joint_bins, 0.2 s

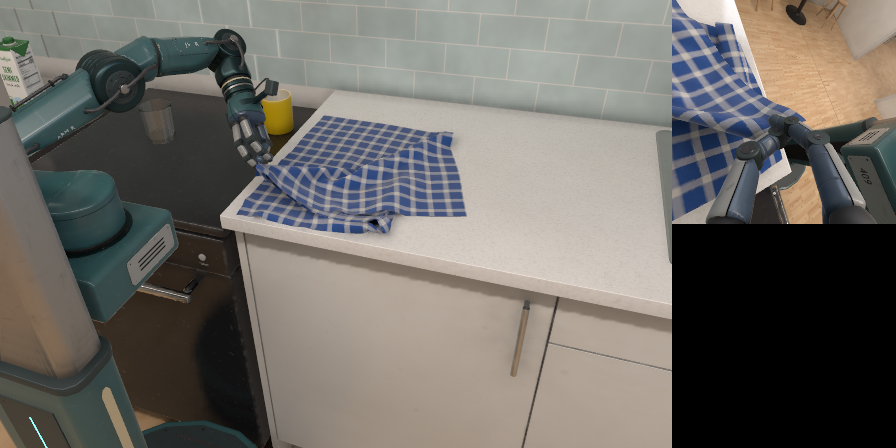R joints -99 125 65 36 -48 97 164, 325 -182 173, -55 -55 -63, -83 29 47, 0, tips 0 8 118, 10 -8 119, -10 13 124. Torso joints 694. Camera -503 -665 699, 75 31 -58, 36 -93 -4

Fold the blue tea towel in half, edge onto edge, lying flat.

125 125 121 160 136 115 131 0 128 128 128 128 128 128 128 128 128 128
